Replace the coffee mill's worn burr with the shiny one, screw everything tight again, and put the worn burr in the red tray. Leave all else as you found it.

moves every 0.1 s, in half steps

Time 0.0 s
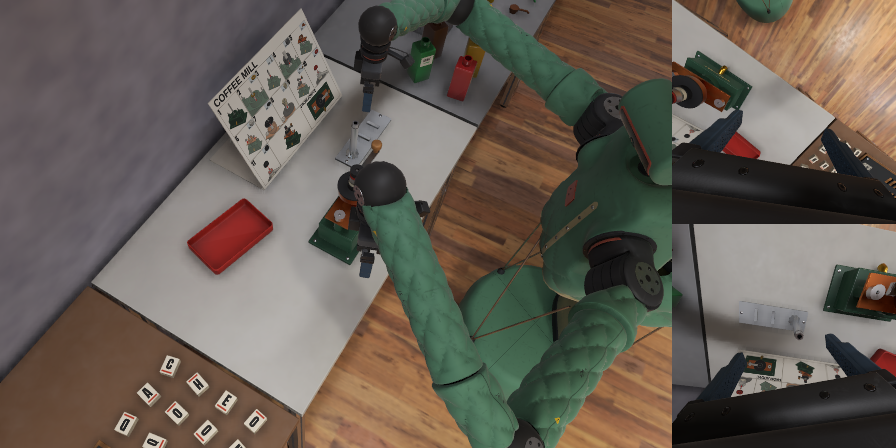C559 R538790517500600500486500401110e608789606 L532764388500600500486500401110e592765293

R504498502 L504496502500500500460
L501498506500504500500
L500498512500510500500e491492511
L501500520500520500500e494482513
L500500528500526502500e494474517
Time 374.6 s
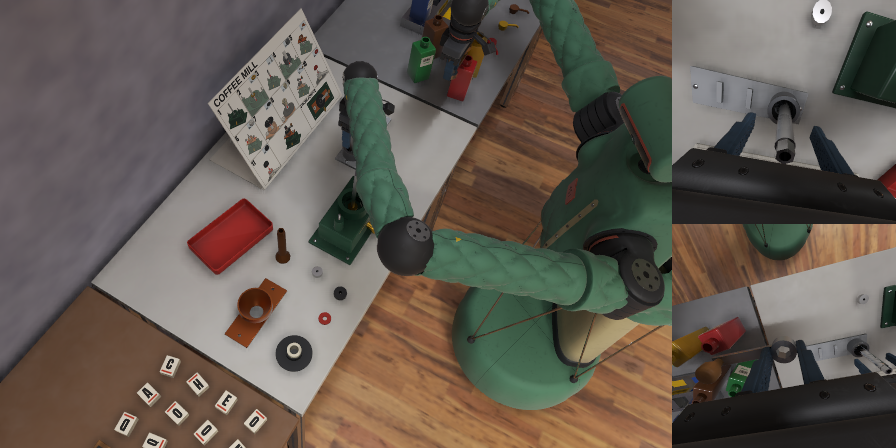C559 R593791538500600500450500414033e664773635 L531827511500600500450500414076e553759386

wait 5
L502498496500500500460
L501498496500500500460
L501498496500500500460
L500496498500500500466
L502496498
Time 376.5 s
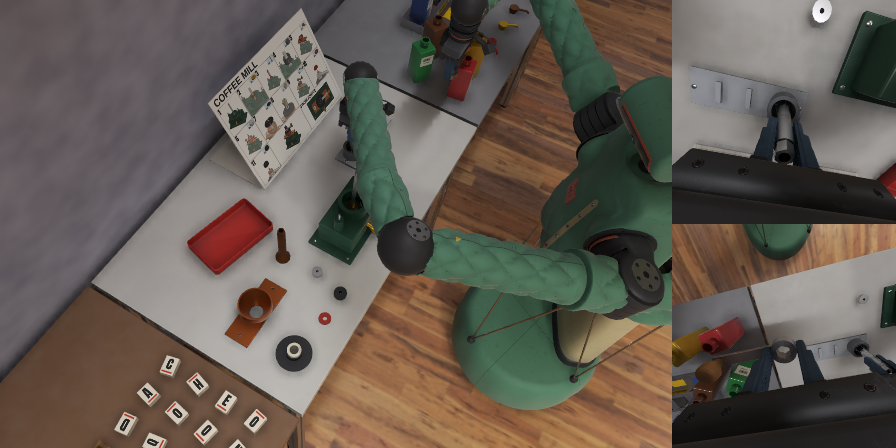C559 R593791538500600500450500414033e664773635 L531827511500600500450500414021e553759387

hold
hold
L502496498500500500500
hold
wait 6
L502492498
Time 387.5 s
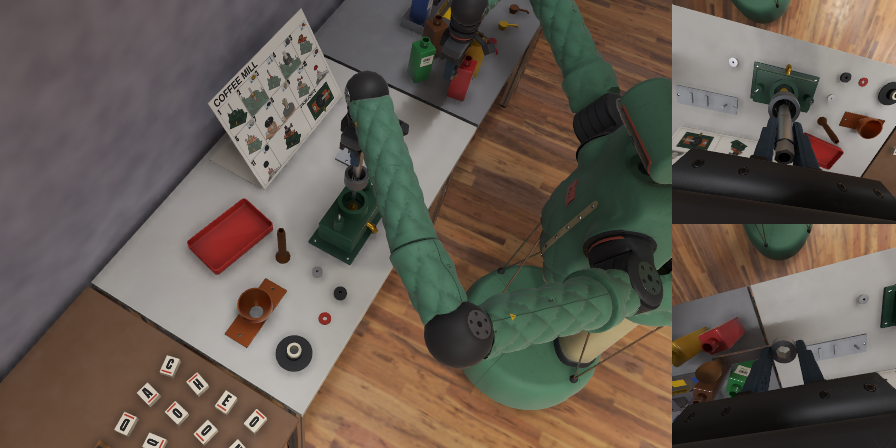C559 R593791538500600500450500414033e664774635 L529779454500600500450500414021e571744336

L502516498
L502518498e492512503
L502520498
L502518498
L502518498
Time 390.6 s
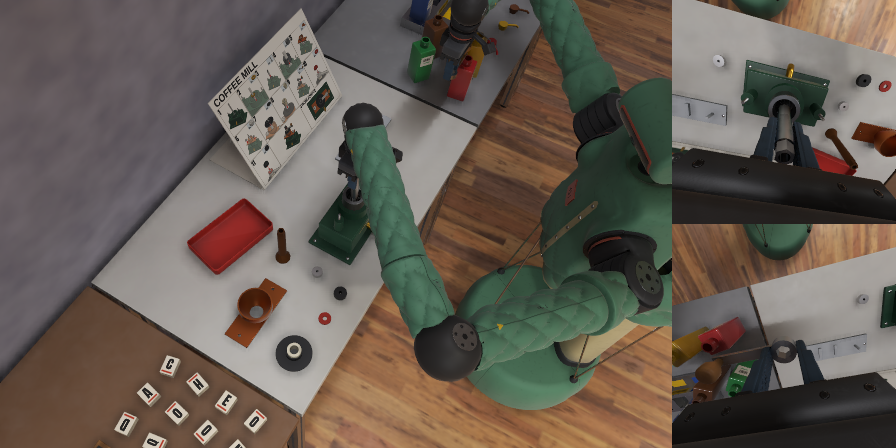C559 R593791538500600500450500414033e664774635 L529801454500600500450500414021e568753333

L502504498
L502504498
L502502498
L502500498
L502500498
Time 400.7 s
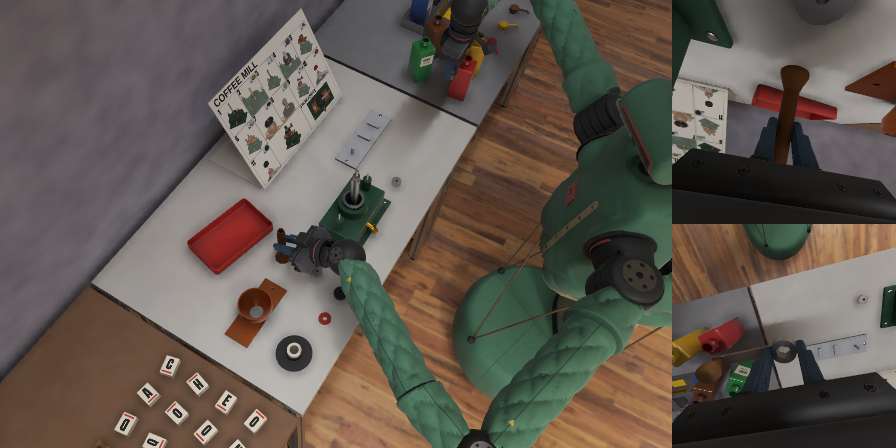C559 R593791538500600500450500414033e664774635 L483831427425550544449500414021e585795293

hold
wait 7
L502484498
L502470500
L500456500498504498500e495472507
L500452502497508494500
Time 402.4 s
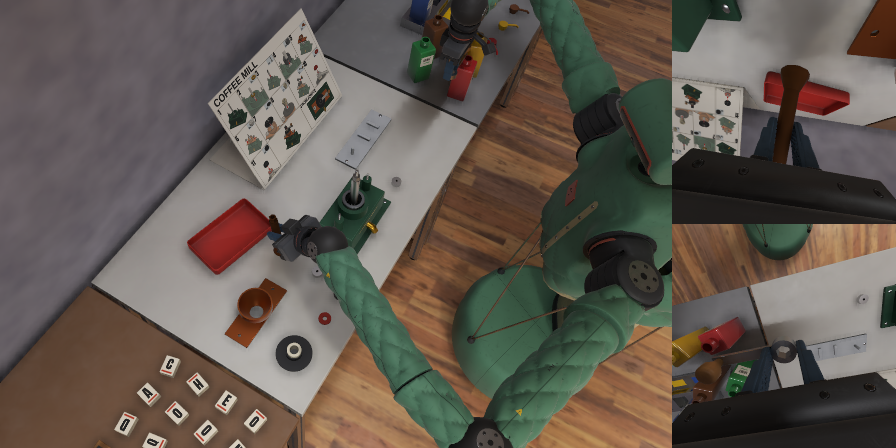C559 R593791538500600500450500414033e664774635 L480819428442563552434500425021e584782295

L492482501486524486500e476480529
L492484501485524488500
L492484501487522488500
L492488501485522488500
L492486501485524490500
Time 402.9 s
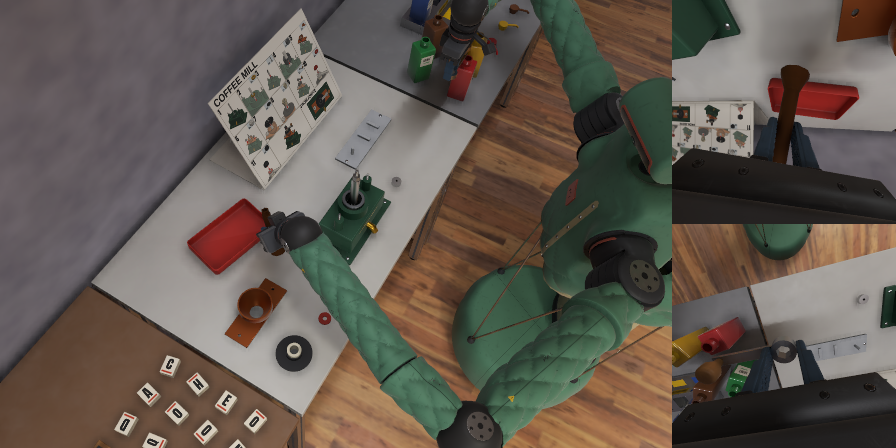C559 R593791538500600500450500414033e664773635 L477815429464577553418500443021e579779302

L492486501485524492500
L492484501483524492500e468488546
L492484499483522492500
L492482499483524492500
L492484499483524494500
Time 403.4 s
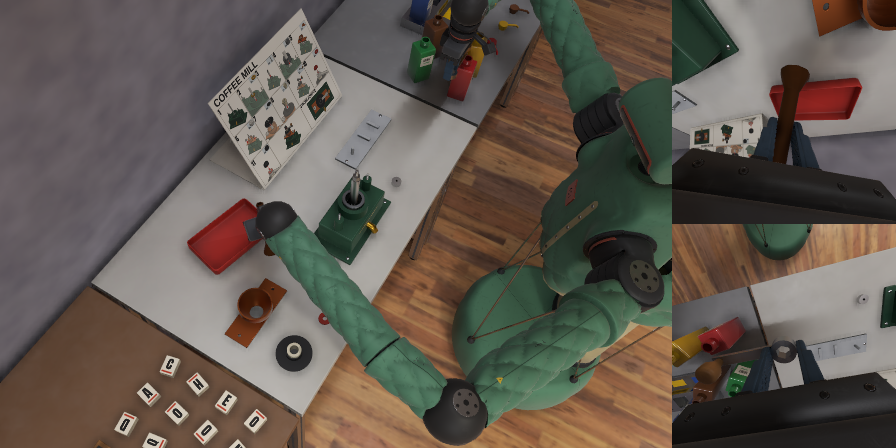C559 R593791538500600500450500414033e664774635 L475813429480586547408500461021e573776311

L492484501483522494500
L490484501481522493500
L490484499480524495500
L492486499480524497500e470484559
L492488499480522497500
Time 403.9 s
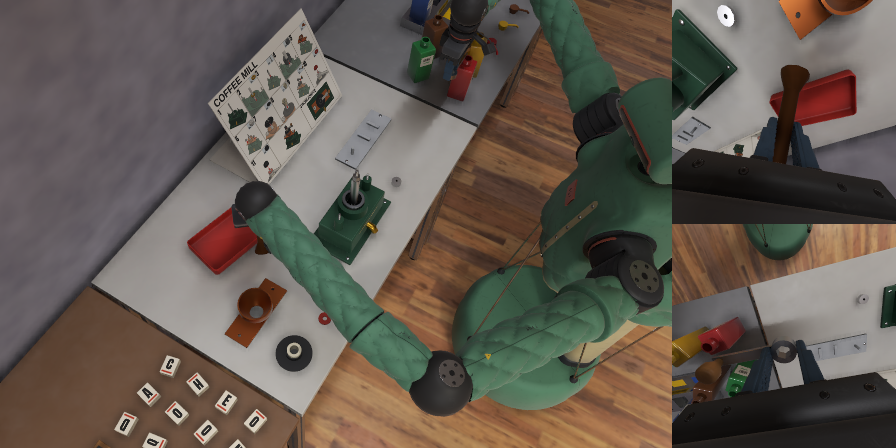C559 R593791538500600500450500414033e664774635 L472810429495594533401500484021e567771323

L490490501480522497500
L488492502480522497500
L488492502480522499500
L490492503480522501500e478486560
L490494503480524501500
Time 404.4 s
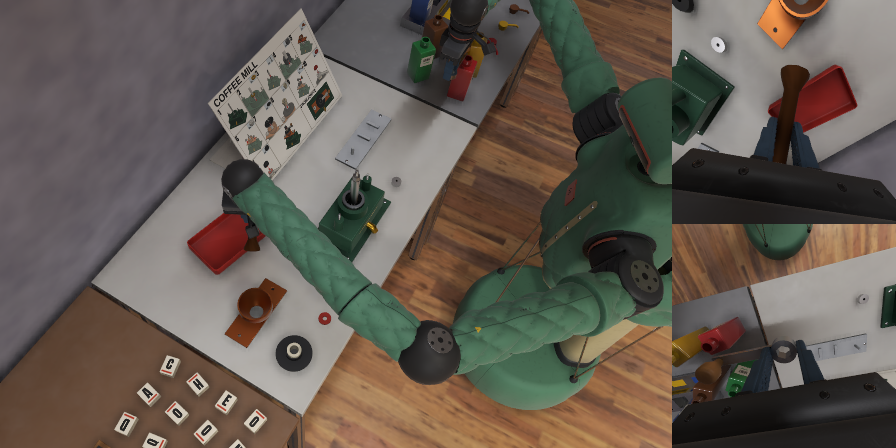C559 R593791538500600500450500414033e664774635 L468809430501599515400500505021e562766335

L488496502480522501500
L486500502479522503500
L485500504479522505500
L485502506479522505500e482492560
L485504508479522505500
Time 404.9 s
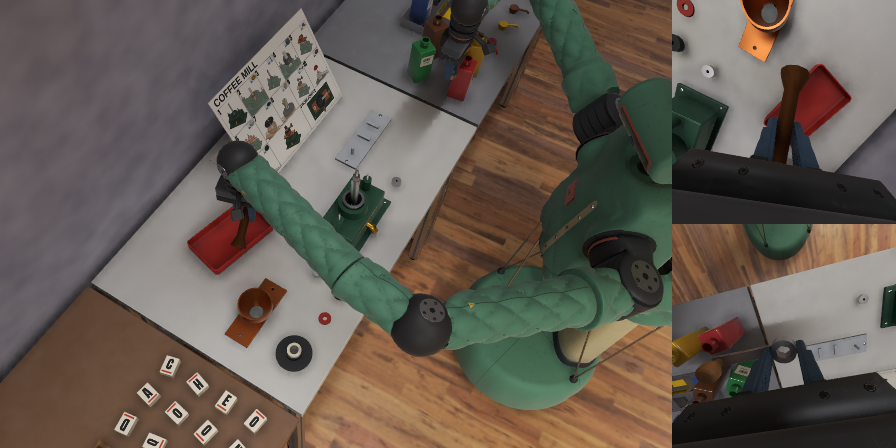C559 R593791538500600500450500414033e664774635 L463810432499600496403500526021e559763347

L485506508479520507500
L485508508479520507500
L483508510479522509500
L483508508481522510500
L485508510481520510500e490500549
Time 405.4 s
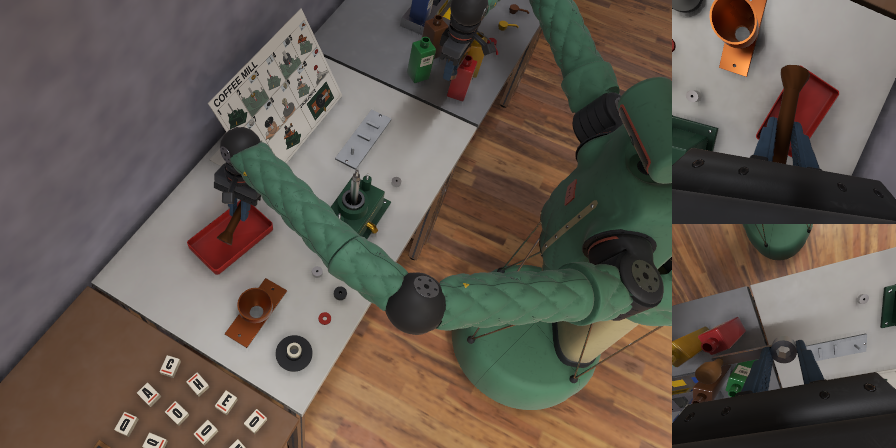C559 R593791538500600500450500414033e664773635 L459813435491598480410500543021e556761357

L485508508480520512500
L483508508480522512500
L483510508482522512500
L483514510482520514500
L483520510482520514500
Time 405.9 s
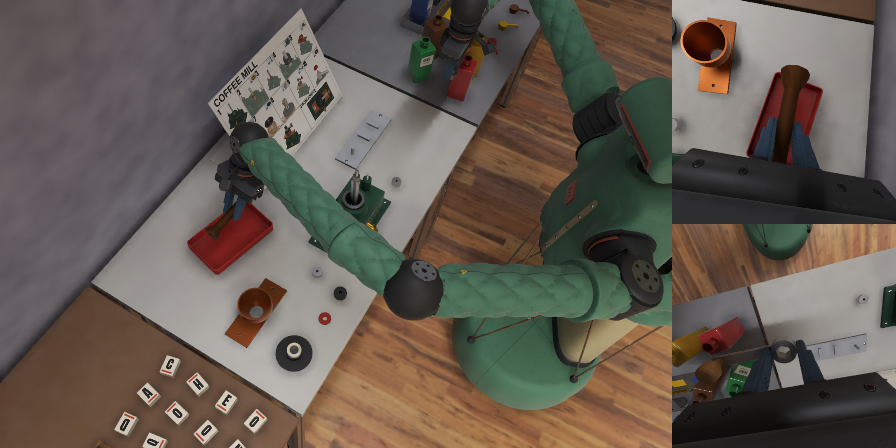C559 R593791538500600500450500414033e664773635 L453818438473590466421500561021e556759364

L485530510484520514500e490512533
L487540508486518512500
L492548503491510509500
L498556500498504504500
L502556498e486536516
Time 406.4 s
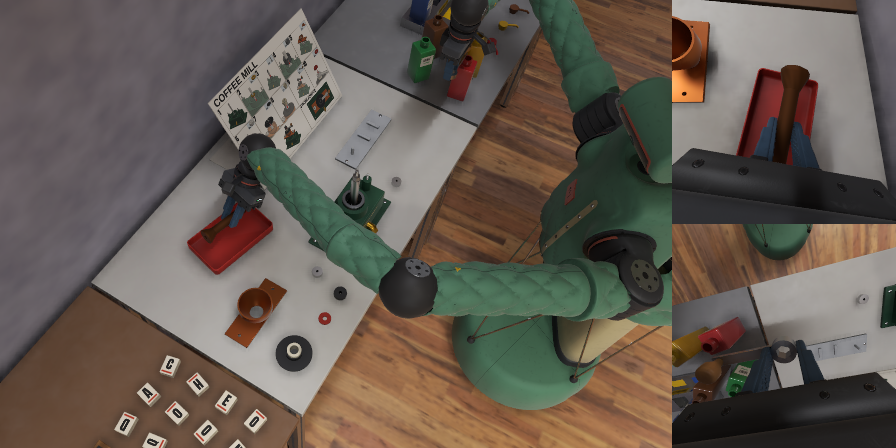C559 R593791538500600500450500414033e664773635 L450831440463585462428500569021e554763366

L502550498
L502536498
L502526498
L502510498
hold
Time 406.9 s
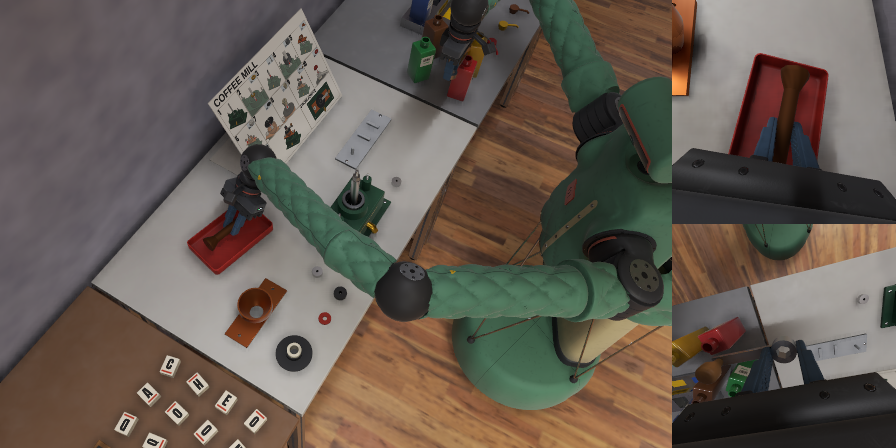C559 R593791538500600500450500414033e664773635 L450840440463585462428500569021e553767366

hold
L502496496
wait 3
L502494498498500502500
hold
L502498498
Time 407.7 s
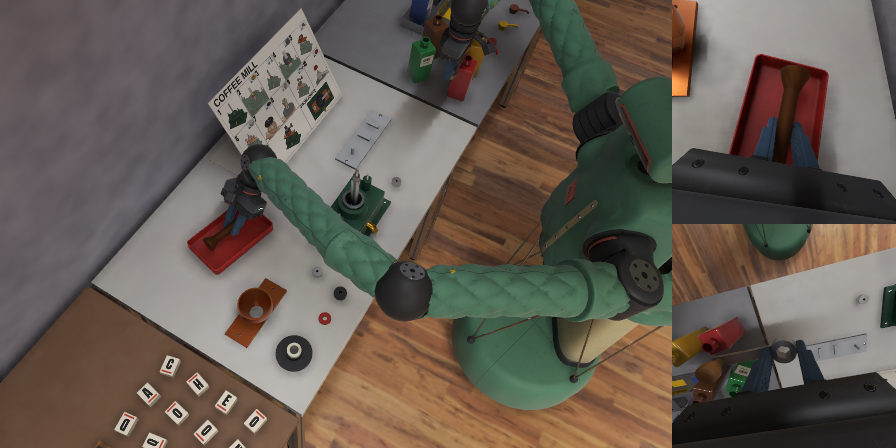C559 R593791538500600500450500414033e664773635 L450840440463584461428500569021e553767366

L502500498
L502504498
L502506498
L502506498
L502506496
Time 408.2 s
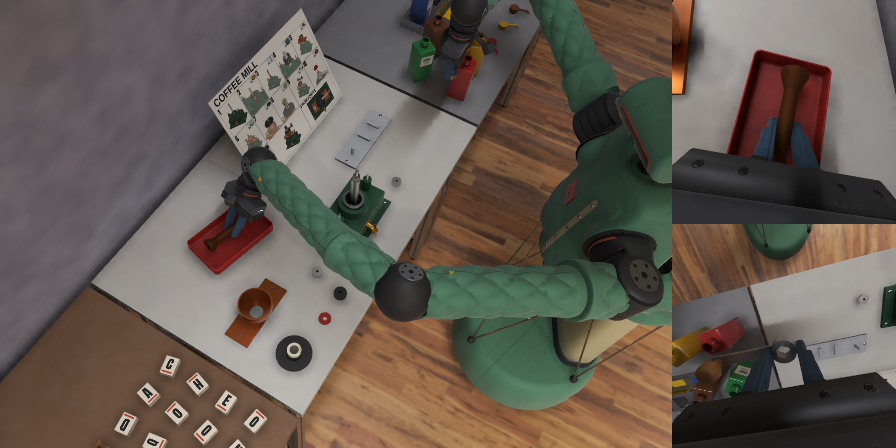C559 R593791538500600500450500414033e664773635 L450842440463585461428500569021e552769366

L502508496
L502508496
L502506498
L502506498e493514519
L502504498
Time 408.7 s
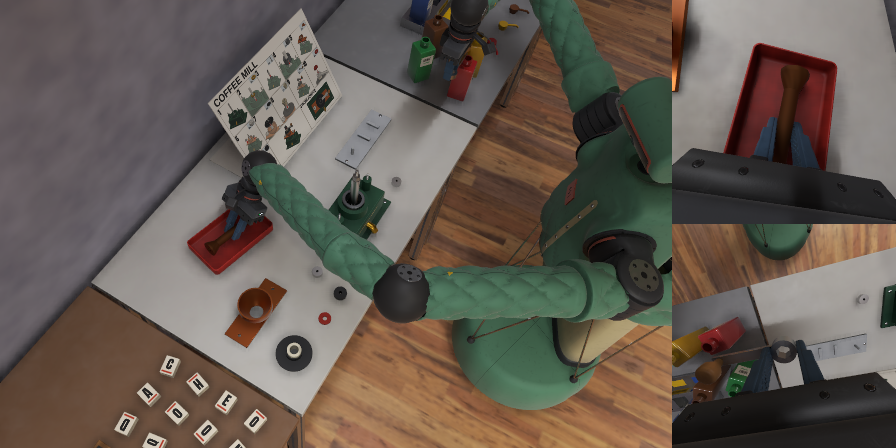C559 R593791538500600500450500414033e664773635 L450846439463584461428500569021e552770366

L502500498
L502498498
hold
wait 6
L502498498502500500522
hold
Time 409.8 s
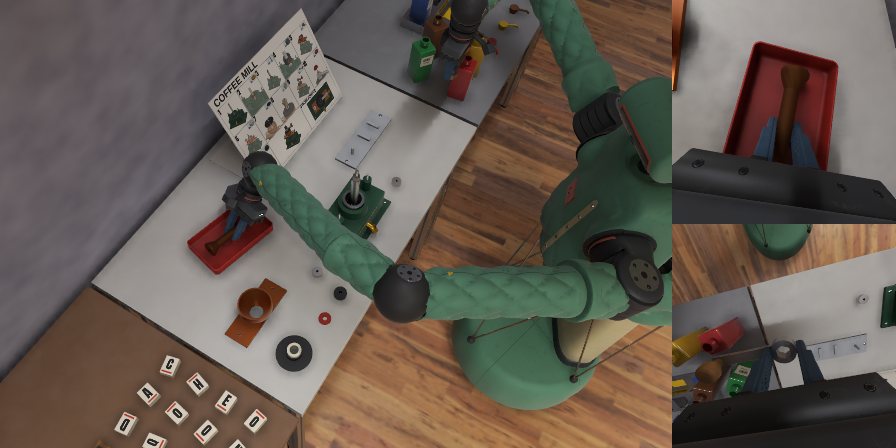C559 R593791538500600500450500414033e664773635 L450846439463584462428499569021e552770366

hold
hold
hold
hold
hold
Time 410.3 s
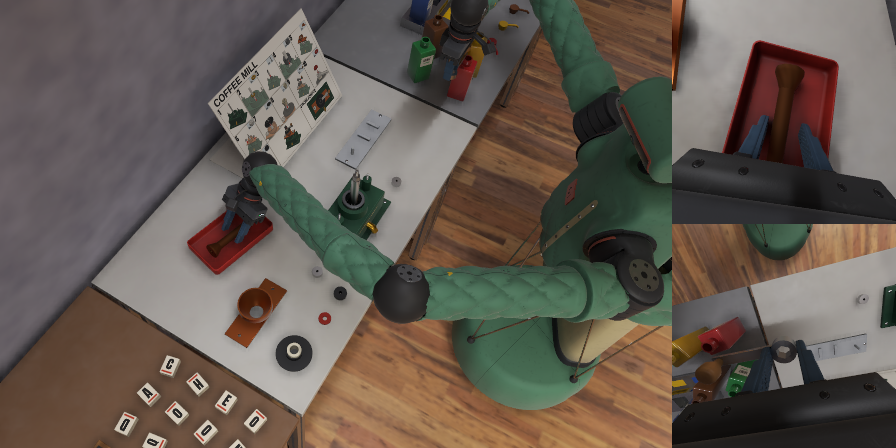C559 R593791538500600500450500414033e664773635 L450846440463585462428500569043e552770366

hold
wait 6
L502484498
L502470498
L502456498
L502448496e500488518
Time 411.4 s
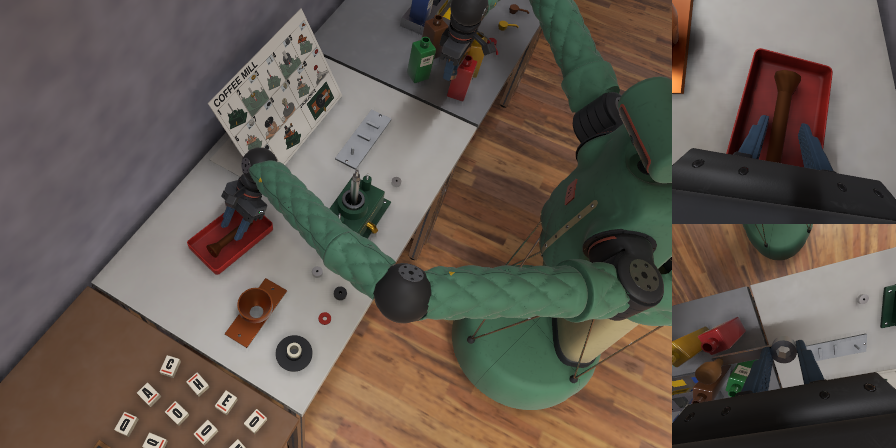C559 R593791538500600500450500414033e664773635 L450841440463585462428499569043e553768366

L502444496
L502444498
L500454498
L500468498
L502480498
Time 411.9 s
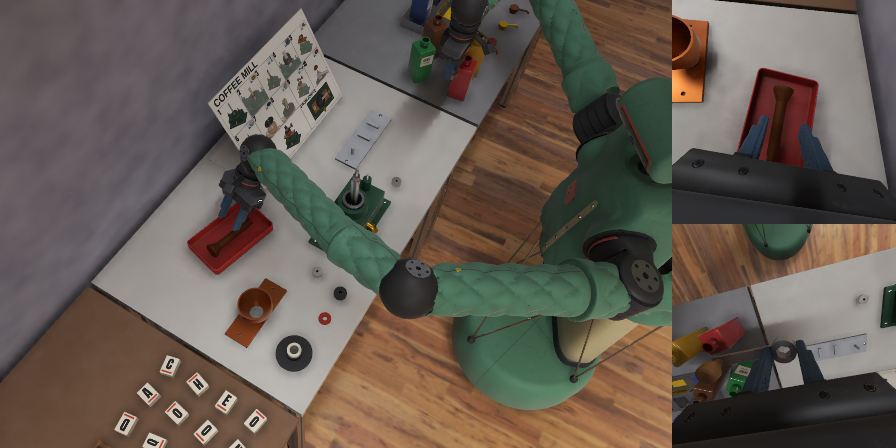C559 R593791538500600500450500414033e664774635 L450829440463585462428499569043e554763366

hold
L502496496
hold
hold
hold
L503494492502494498540
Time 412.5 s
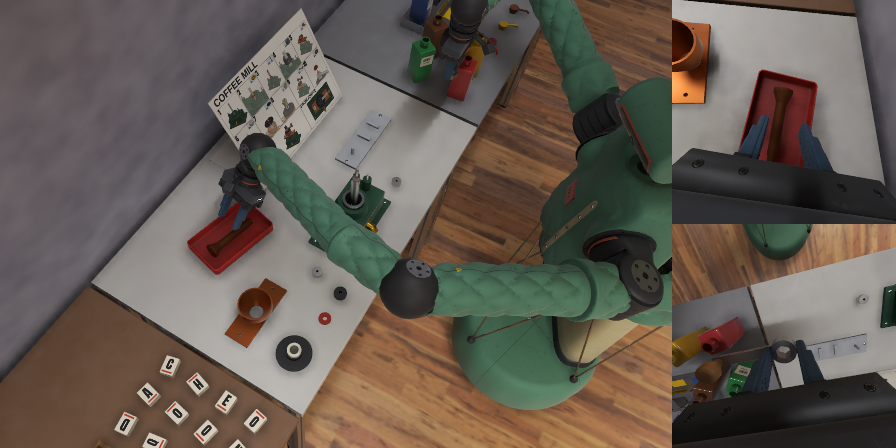C559 R593791538500600500450500414033e664774635 L450828439463585462428500569043e554763366

L506490485504488497540e494506517
L509484477507482495540
L510480473507478493536
L510480467509472493500
L513480465511470493500
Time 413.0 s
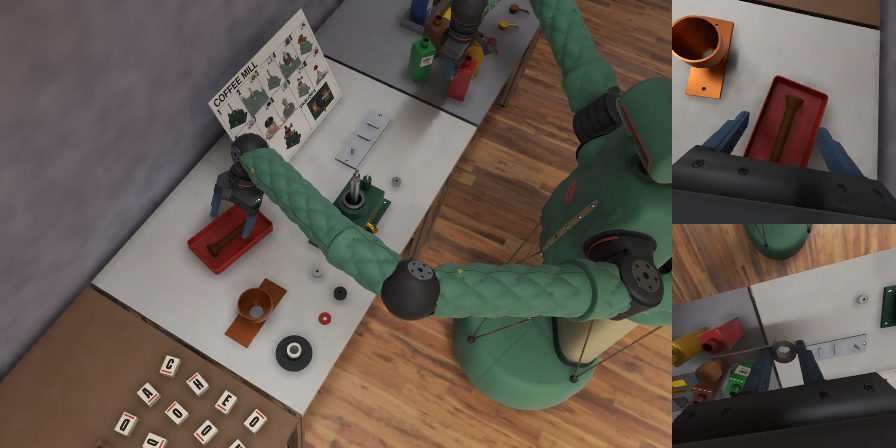C559 R593791538500600500450500414033e664773635 L452825434474588461417500555104e555762364

L513478465511470493500
L513476465511470493500
L513478465511470495500
L511478465513470496500e498506498
L511476465513470496500
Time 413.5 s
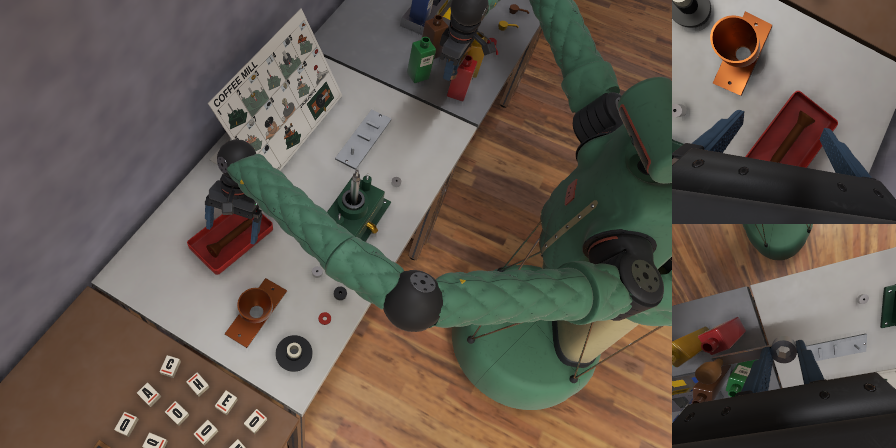C559 R593791538500600500450500414033e664773635 L455820425489593466404500530106e556762359

L512476467512470498500
L512480467512470498500
L511482463512470498500
L513486465512470500500
L514488466510468499500
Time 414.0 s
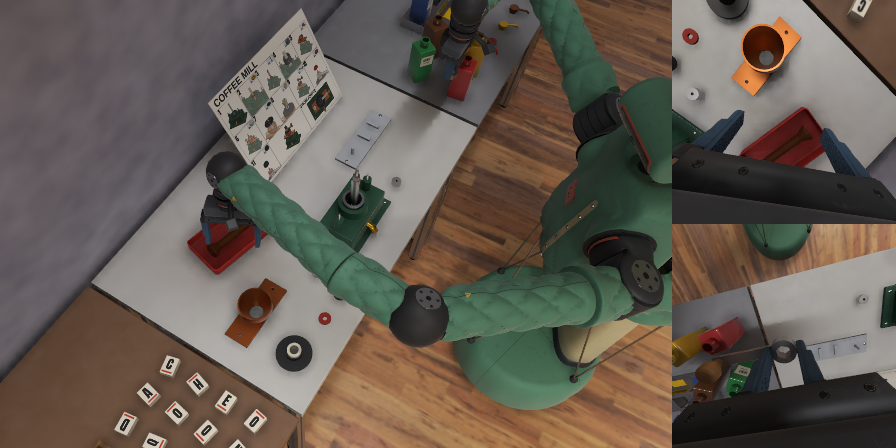C559 R593791538500600500450500414033e664773635 L457815416499597475400500502106e558762350

L514490468510468499500e502508488
L514494468510468501500
L514496468508468501500
L516502468508468501500
L516502468508470503500
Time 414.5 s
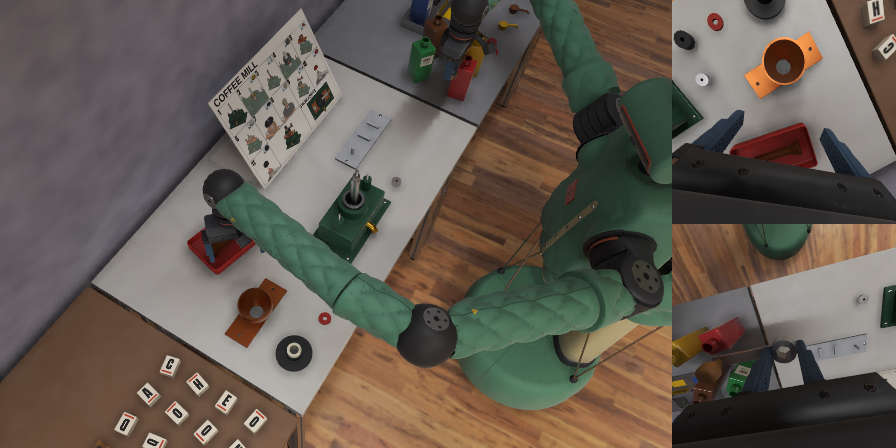C559 R593791538500600500450500414033e664774635 L460814409504598483403500475106e561763341

L516502466506468503500
L516500468506468503500e505508480
L514502468508468503500
L514502470508470503500
L516504466506468503500
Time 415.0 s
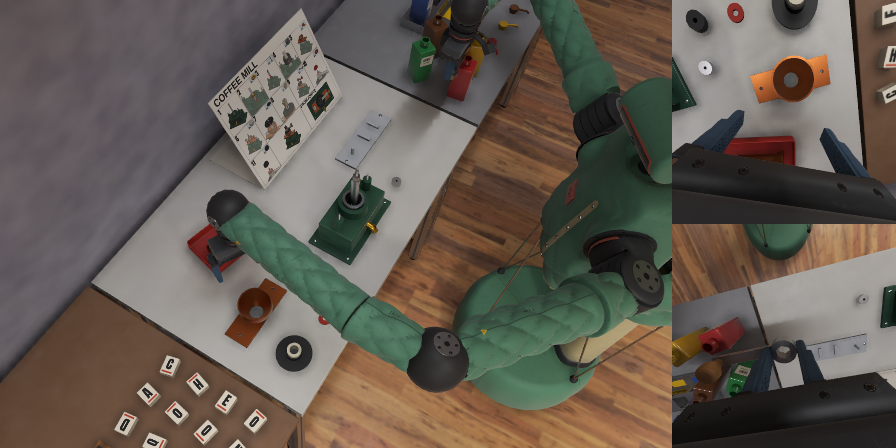C559 R593791538500600500450500414033e665774635 L464816401505599491415500448106e565764330

L516502468506468503500
L516502468505468505500e511506475
L516502470505468505500
L516504468505468505500
L516514468505468507500
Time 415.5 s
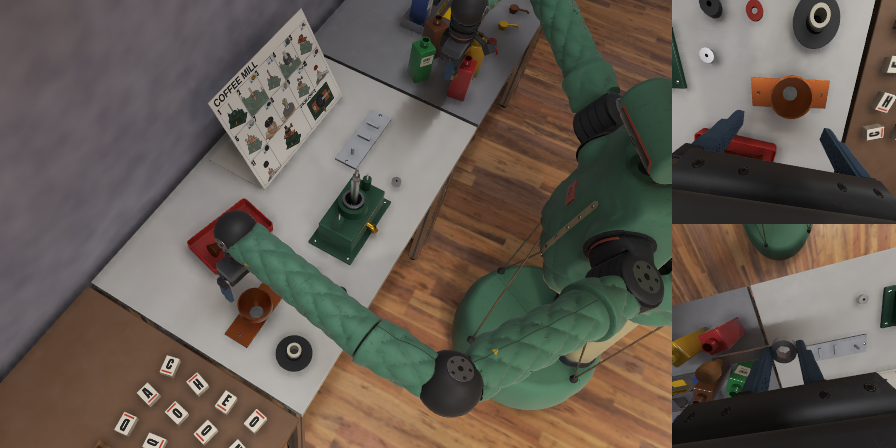C559 R593791538500600500450500414033e665774635 L468817392503600498436500423106e570765320

L514524468505470507500
L511538477504480502500e504520484
L508546487502490500500
L502544496
L502532498
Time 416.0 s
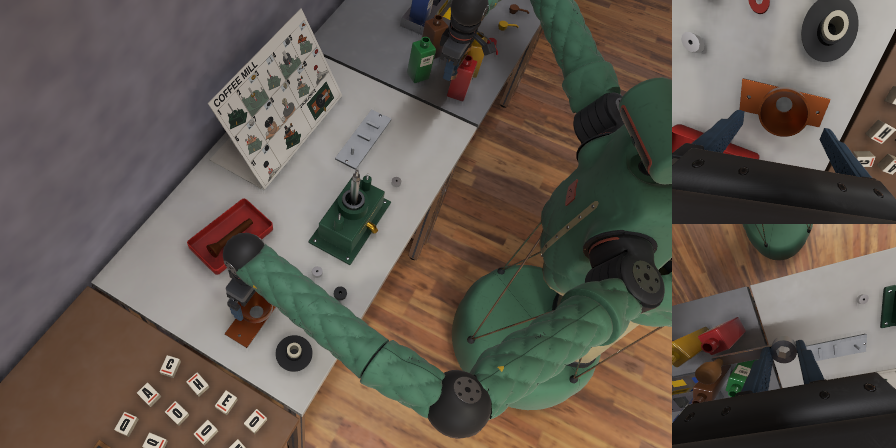C559 R593791538500600500450500414033e664774635 L470828387500600500450500414106e573770313

L502516500
L502502498
hold
hold
hold
hold
